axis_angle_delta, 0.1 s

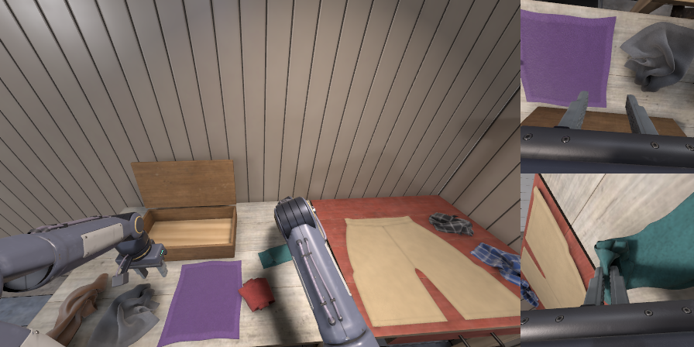R 522 -281 78, -35 -51 -78, 45 64 -62, 7. L 368 310 221, 0 -1 -100, 0 100 -1, 51. Base. Camera 62 -6 796, 83 -6 -56, -8 -100 0

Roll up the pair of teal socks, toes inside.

right position: -0.2 -0.1 -0.3; rotation: -0.85 0.52 0.00 3.4; gripper: 0.4
base: 0.0 0.0 0.0
